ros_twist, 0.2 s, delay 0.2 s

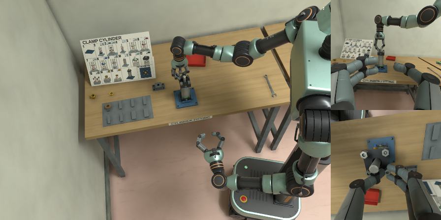R 622 -260 1041, 0 0 -100, 95 31 0, 2, tips 0 -10 146, 12 11 147, -12 8 146. L 422 95 1080, 37 -92 11, -93 -37 0, 29, tips 0 24 129, 12 -23 131, -12 -23 131. Base. Camera 371 761 2317, 19 -52 -84, -97 -21 -9

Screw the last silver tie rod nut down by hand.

right_twist: {linear: {x: 0.000, y: -0.002, z: 0.001}, angular: {x: 0.00, y: 0.03, z: 0.01}}
right_gripper: {position: 0.009}
right_thumb: {thumb_x: 0.000, thumb_y: -0.016, thumb_z: 0.001}
right_index: {index_x: 0.000, index_y: 0.017, index_z: 0.001}
right_middle: {middle_x: 0.000, middle_y: 0.017, middle_z: 0.001}
left_twist: {linear: {x: 0.000, y: 0.000, z: 0.000}, angular: {x: 0.00, y: 0.00, z: 0.00}}
left_gripper: {position: 0.029}
left_thumb: {thumb_x: 0.000, thumb_y: 0.000, thumb_z: 0.000}
left_index: {index_x: 0.000, index_y: 0.000, index_z: 0.000}
left_middle: {middle_x: 0.000, middle_y: 0.000, middle_z: 0.000}
cmd_vel: {linear: {x: 0.000, y: 0.000}, angular: {z: 0.00}}
